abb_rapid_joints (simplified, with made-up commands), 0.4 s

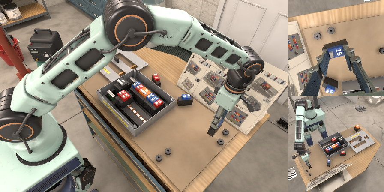R joints 25 50 -6 71 6 59 52, 569 -295 145, 0 0 -100, -100 -10 0, 37. Torso joints 425. Base. Camera 80 -432 774, 43 50 -75, 75 -66 -1
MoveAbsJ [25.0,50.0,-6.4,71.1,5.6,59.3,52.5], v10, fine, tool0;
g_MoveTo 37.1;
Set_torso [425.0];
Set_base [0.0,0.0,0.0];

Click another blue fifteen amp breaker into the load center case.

MoveAbsJ [24.5,38.2,1.0,86.3,-0.9,55.7,26.2], v300, fine, tool0;
g_MoveTo 25.1;
Set_base [-0.1,0.0,0.0];
